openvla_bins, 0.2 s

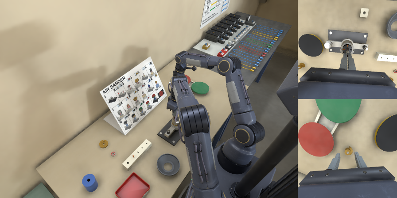R 205 -100 1357, 1 69 72, 2 72 -69, 46. L 144 81 1077, 1 69 72, -63 56 -53, 2. Base. Camera 969, -1 -70 -72

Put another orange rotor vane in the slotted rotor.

128 128 128 128 128 128 107 128 131 131 128 128 128 1 128 128 128
